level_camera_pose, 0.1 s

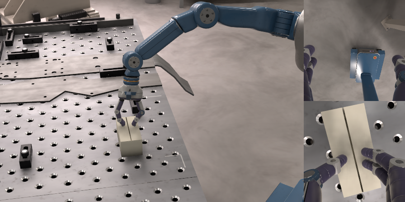R -110 1028 1636, -9 95 -31, -100 -9 2, 24, tips 0 -21 146, 12 19 147, -12 21 147. L 529 892 1147, 0 100 0, -81 0 58, 126, tips 0 75 145, 12 -74 147, -12 -74 147. Camera 1971, -1 50 87, 100 2 0
R473757659491595469400491502024t500500500i500500500m500500500 L632723537500600500419500558126t500500500i500500500m500500500

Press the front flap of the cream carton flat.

R473750660491595469400491502046t500489500i500510500m500511500
